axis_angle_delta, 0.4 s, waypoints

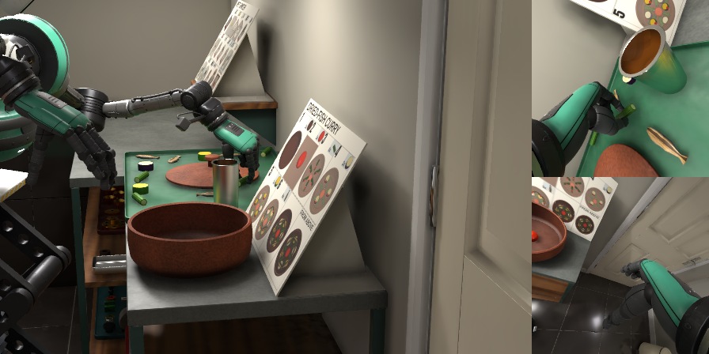R 340 -400 247, 1 0 -100, 100 0 1, 96, tips 15 -12 123, 21 106 124, 4 106 125, -13 107 122, -28 104 102. L 511 327 49, 9 22 -97, -93 36 0, 3, tips 15 -35 124, 16 -61 126, 7 -44 69, -10 -40 61, -21 -39 55. Base. Camera 736 -1566 582, -9 96 -27, 100 9 0

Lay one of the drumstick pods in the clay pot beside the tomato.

right position: 0.0 0.0 0.0; thumb: 0.0 0.0 0.0; index: 0.0 0.0 0.0
left position: -0.1 -1.6 8.8; rotation: -0.01 0.05 -1.00 3.6; gripper: 0.0; thumb: 0.0 -0.5 -0.2; index: 0.0 0.7 -0.2; middle: -0.1 0.0 -0.2; ring: 0.0 -0.2 -0.1; little: 0.0 -0.1 -0.1
base: 0.0 0.0 0.0
